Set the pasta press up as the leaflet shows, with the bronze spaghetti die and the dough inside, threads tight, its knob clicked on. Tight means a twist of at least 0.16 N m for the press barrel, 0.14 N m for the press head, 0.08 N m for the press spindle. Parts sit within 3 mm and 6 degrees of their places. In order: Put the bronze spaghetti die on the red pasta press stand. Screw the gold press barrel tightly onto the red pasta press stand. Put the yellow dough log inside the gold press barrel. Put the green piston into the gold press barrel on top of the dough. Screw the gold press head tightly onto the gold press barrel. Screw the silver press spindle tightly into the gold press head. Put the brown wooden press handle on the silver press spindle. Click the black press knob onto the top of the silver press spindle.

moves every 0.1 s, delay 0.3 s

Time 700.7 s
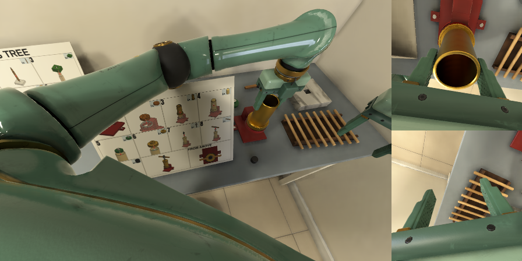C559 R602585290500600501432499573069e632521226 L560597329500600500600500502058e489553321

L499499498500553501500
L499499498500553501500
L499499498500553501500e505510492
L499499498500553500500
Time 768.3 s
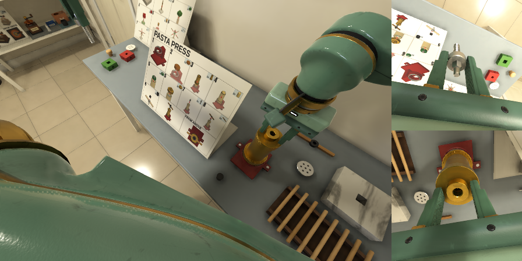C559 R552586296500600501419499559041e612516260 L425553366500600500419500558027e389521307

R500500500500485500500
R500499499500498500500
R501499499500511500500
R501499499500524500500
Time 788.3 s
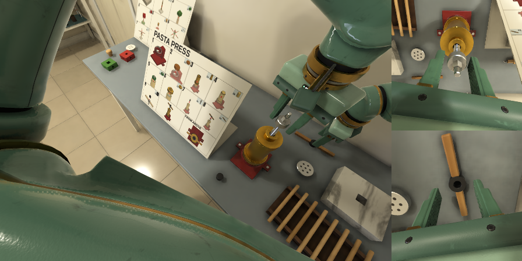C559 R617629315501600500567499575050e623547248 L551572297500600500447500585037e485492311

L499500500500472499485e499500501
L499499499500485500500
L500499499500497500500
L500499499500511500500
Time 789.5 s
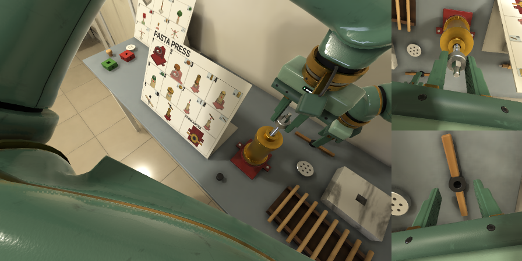C559 R617629315501600500567499575050e623547248 L551573297500600500438500579027e484500317

L500500498500554500500
L500500498499554500500
L500500498499554500500
L500500498500553500500
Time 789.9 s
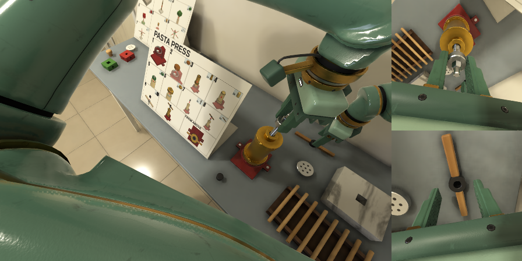C559 R617629315501600500567499575050e623547248 L551573297500600501516499599027e484511322

L500500498500554500500e504527503
L500500498500554500500
L500500498499554500500
L500500498499554500500
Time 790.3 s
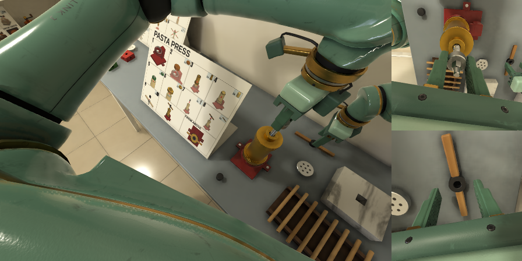C559 R617629315501600500567499575050e623547248 L551573297500600501588500547027e485521325

L500500498500554500500e505526498
L500500498500554500500
L500500498499554500500
L499500498499554500500e502510498
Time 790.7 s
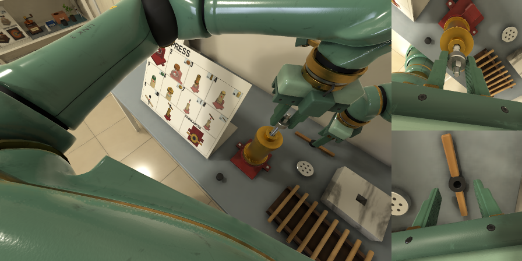C559 R617629315501600500567499575050e623547248 L551573297500600500595500468027e486531325

L499500498500554500500e500501500
L499500498500553500500e500499500
L499500498499553500500e500500500
L499500499499554500500e500500500
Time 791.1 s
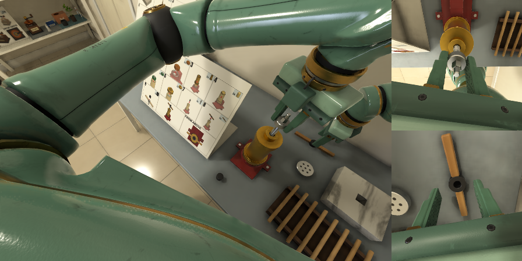C559 R617629315501600500567499575050e623547248 L551573297500600500541500409027e488540324

L499500499500554500500e500500500
L499500499500553500500
L499500499500552501500
L499500499500542500500
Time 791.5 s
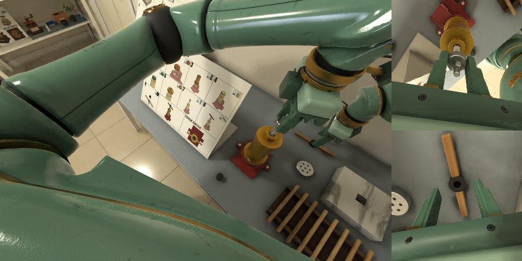C559 R617629315501600500567499575050e623547248 L552573297500600500470500404027e488539324

L499500499499530500500
L500500499499516500500
L499500499500505500500
hold
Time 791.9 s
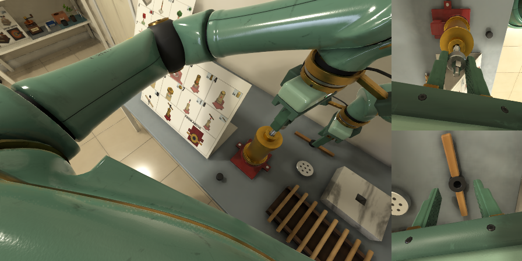C559 R617630315501600500567499575050e623547248 L551574297500600500414500450027e489544323

hold
L499499499500499500514
L499499499500497500510
L500499500500488500500
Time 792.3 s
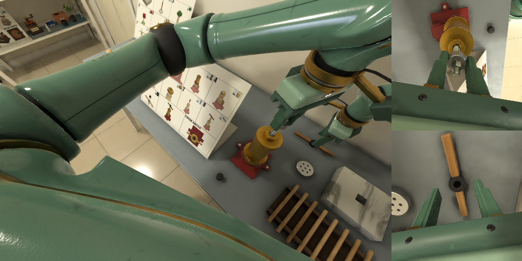C559 R617630315501600500567499575050e623547248 L551574297500600500407500463027e489545322

L500500500500477500500
L500500500500464500500
L500499499500453500500
L500499499500448500500
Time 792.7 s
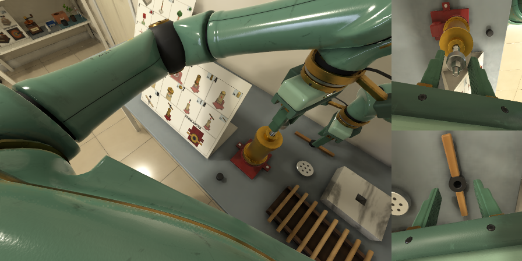C559 R617629315501600500567499575050e623547248 L551574297500600500413500451037e489544323

L499499500500448500500
L499499500500448500500
L499499499500448500500e497482501
L500499499500448499500
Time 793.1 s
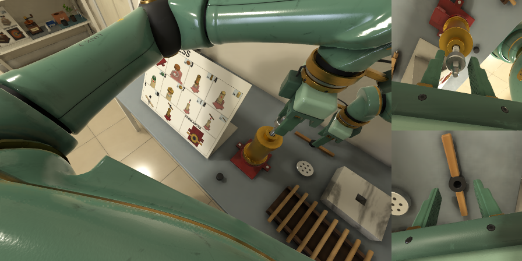C559 R617629315501600500567499575050e623547248 L552574297500600500457500410037e487536325

L500499500500447499500
L499499500500448500500
L499499499500448500500
L500499499500448500500
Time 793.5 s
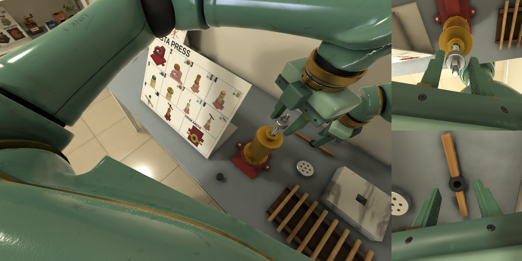C559 R617629315501600500567499575050e623547248 L551573296500600500544500410037e486527325

L500499499500448500500
L499499499500448500500
L499499500500448500500
L500499500500447500500
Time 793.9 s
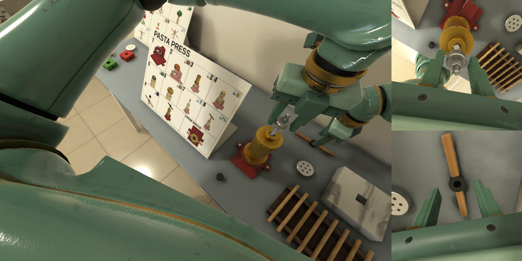C559 R617629315501600500567499575050e623547248 L551573296500600500595500470037e484516324

L500499499500447500500
L500500499500449500500
L499500499500449500500e501478487
L499499500500448500500
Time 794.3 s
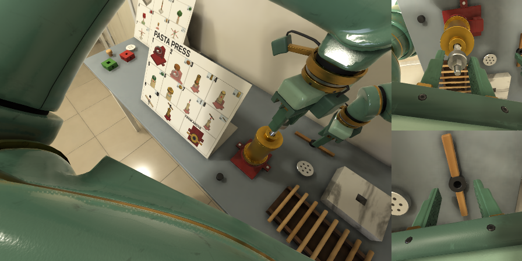C559 R617629315501600500567499575050e623547248 L551573296500600500588500548037e484506320

L500499500500448500500e502476482
L500499500500448499500e503482485
L500499500500448500500e501493494
L499499500500448500500e500500500
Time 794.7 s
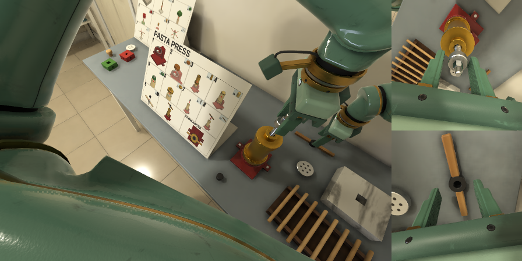C559 R617629315501600500567499575050e623547248 L551574296500600500527500596037e485496314

L499499500500448500500e499501501
L500499499500448500500e498500501
L500500499500449500500e500501501
L500500499500459500500e500500500
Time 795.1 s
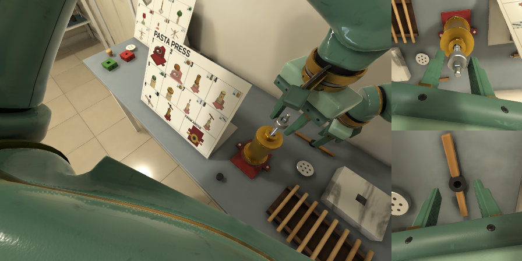C559 R617629315501600500567499575050e623547248 L551573297500600500449500586037e486492310

L499500499500471500485e500500500
L499499500500485500500
L500500499500497499500
L500500499500511500500
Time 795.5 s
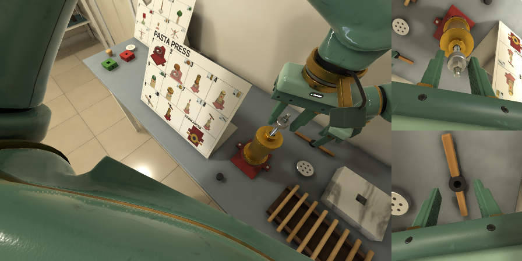C559 R617629315501600500567499575050e623547248 L551573296499600500406500535034e486492310

L500500499500524500492
L500500499500538500500
L500500499500549500500
L500500499499553500500
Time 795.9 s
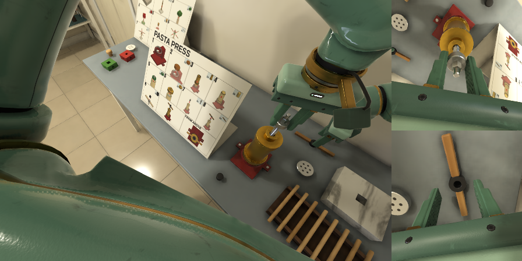C559 R617629315501600500567499575050e623547248 L551573296499600500407499538027e485492311

L500500499499554500500
L501500499499554500500
L501500499499554500500
L501500498499554499500
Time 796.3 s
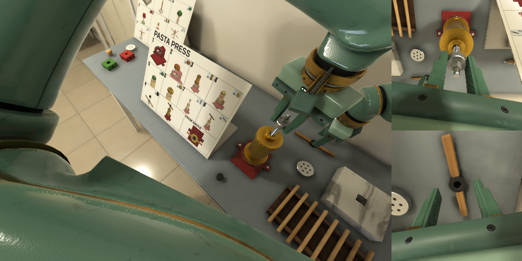C559 R617629315501600500567499575050e623547248 L551573296499600500456499590027e484501317

L501500498499555499500
L501500498499555500500
L501500497499554500500
L501500497499554500500
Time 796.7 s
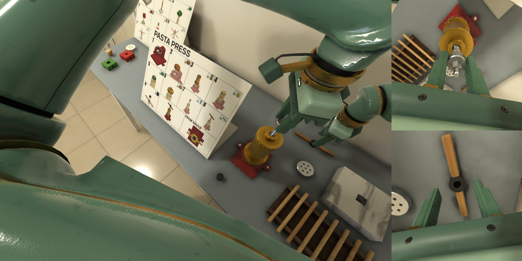C559 R617629315501600500567499575050e623547248 L551574297500600501536500593027e484511322

L500500497499554500500
L500500497499554500500
L500500497499554500500e504528501
L500500497499555500500
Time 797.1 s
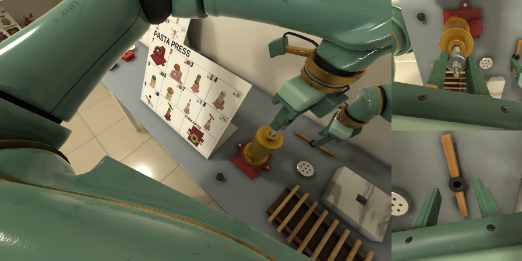C559 R617629315501600500567499575050e623547248 L551574297500600501588500547027e485521324

L500500497499555500500
L499500497499555500500
L499500497499554500500
L499500497499554500500e503514497
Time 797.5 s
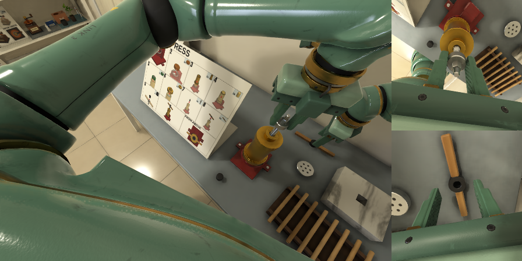C559 R617629315501600500567499575050e623547248 L551574297500600501591501458027e486532325

L499500497499554500500e500507499
L499500497499554500500e500502500
L499500498499554500500e500501500
L499500498499554500500e500500500
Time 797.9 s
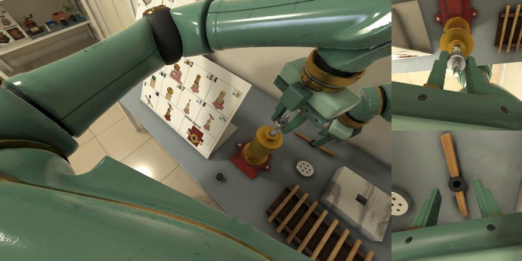C559 R617629315501600500567499575050e623547248 L551574297500600500541500409027e488540324

L499500498499555500500e500502500
L498500498500554500500
L499500499500552501500
L499500499499542501500
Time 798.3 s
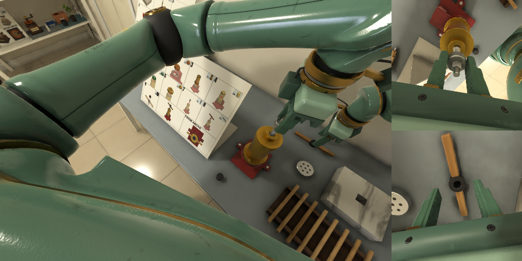C559 R617629315501600500567499575050e623547248 L552574297500600500451500413027e488540324

L499500499499530500500
L499500499500516500500
L499500499500505500500
hold
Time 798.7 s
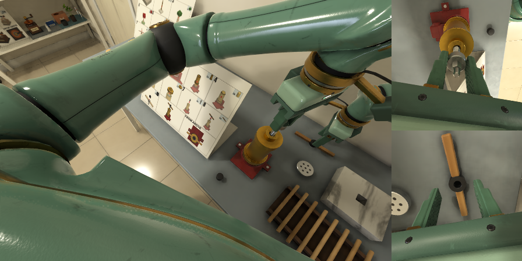C559 R617629315501600500567499575050e623547248 L551574297500600500409500459027e489545323

hold
L499500499500499500514
L499500499500497500510
L500500500500488500500
L500499500500477500500
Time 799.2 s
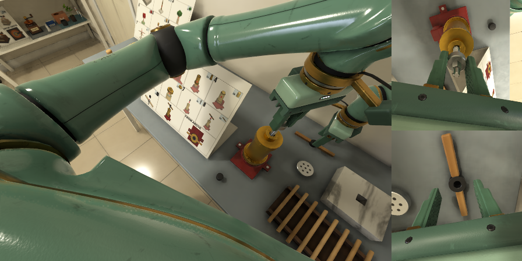C559 R617629315501600500567499575050e623547248 L551574296500600500404500473027e490546322

L499499500500463500500e497489503
L499499500500452500500
L500500500500448500500
L500499499500447500500
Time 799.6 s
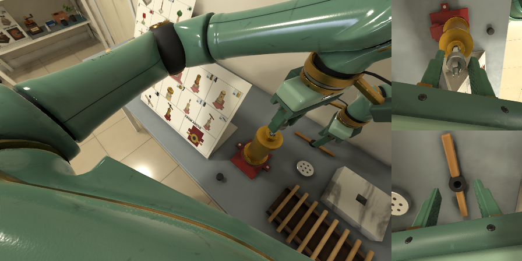C559 R617629315501600500567499575050e623547248 L551574296500600500410500456037e489544323

L500499500500447500500
L499499500500447499500e495481503
L499499500500447499500
L500499499500447500500
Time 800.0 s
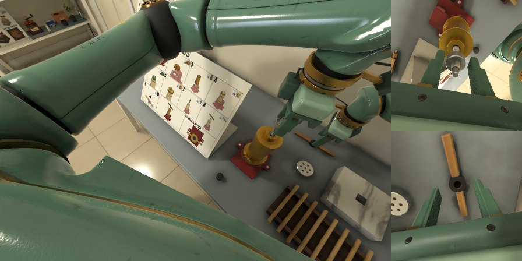C559 R617629315501600500567499575050e623547248 L551575296500600500466500406037e487536325

L500499499500447500500
L500499499500447500500
L499499500500447500500
L499499500500447500500
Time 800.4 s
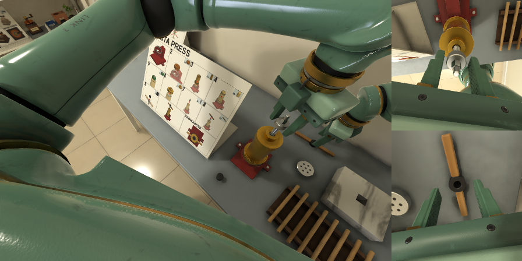C559 R617629315501600500567499575050e623547248 L551574296500600500546500411037e485526325

L500499499500447500500
L500499499500448500500
L500499500500447500500
L499499500500447500500
